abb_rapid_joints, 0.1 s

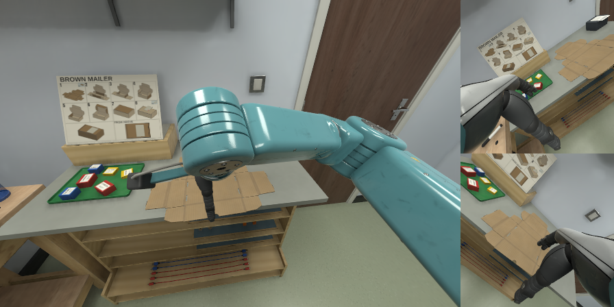R joints 102 11 -71 120 65 -115 97, 409 2 1085, 0 0 -100, 100 0 0, 96, tips 15 -12 123, 21 106 124, 4 106 125. L joints 13 70 45 120 91 -105 25, 363 427 1123, -3 -21 -98, -100 2 3, 96, tips 15 12 123, 21 -106 124, 4 -106 125. Torso joints 276. Base. Head -7 34. Camera 168 -11 1350, 82 -11 -56, -13 -99 0
T_ROB_R: MoveAbsJ [101.9,11.1,-71.1,119.9,64.6,-114.7,97.4], vmax, fine, tool0;
T_ROB_R: g_MoveTo 96.0;
T_ROB_R: Set_thumb [15.0,-12.0,123.1];
T_ROB_R: Set_index [21.2,105.6,124.3];
T_ROB_R: Set_middle [4.0,106.3,125.3];
T_ROB_L: MoveAbsJ [12.9,69.7,45.1,120.3,90.8,-105.3,25.5], vmax, fine, tool0;
T_ROB_L: g_MoveTo 96.0;
T_ROB_L: Set_thumb [15.1,12.0,123.1];
T_ROB_L: Set_index [21.2,-105.7,124.2];
T_ROB_L: Set_middle [4.1,-106.2,125.3];
Set_torso [276.4];
Set_base [0.0,0.0,0.0];
Set_head [-7.3,34.1];

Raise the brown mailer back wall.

T_ROB_R: MoveAbsJ [101.9,11.1,-71.0,119.9,64.7,-114.7,97.5], vmax, fine, tool0;
T_ROB_L: MoveAbsJ [20.2,66.8,35.0,117.0,89.9,-102.9,25.2], vmax, fine, tool0;
Set_base [0.0,-0.1,0.0];
